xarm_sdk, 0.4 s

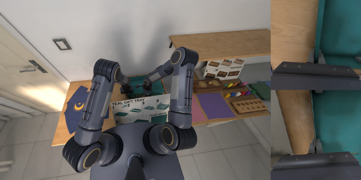R 459 -157 29, 0 8 -100, 100 2 0, 2. L 477 3 25, 0 -2 -100, 2 -100 2, 10. Base. Head -8 58. Camera 41 -10 809, 52 -7 -85, -14 -99 0
right.set_servo_cartesian([458.9, -157.3, 29.0, 179.9, -4.6, 91.0])
right.set_gripper_position(17)
left.set_servo_cartesian([477.3, 2.9, 24.9, 178.6, 0.2, 0.9])
left.set_gripper_position(79)
base.move(0.0, 0.0, 0.0)
head.move(-7.9, 57.9)

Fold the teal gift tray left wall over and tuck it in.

right.set_servo_cartesian([457.6, -161.5, 25.7, 180.3, -4.2, 90.8])
right.set_gripper_position(0)
left.set_servo_cartesian([478.6, 5.2, 17.9, 179.8, 0.1, 0.9])
left.set_gripper_position(65)
head.move(-8.0, 57.9)
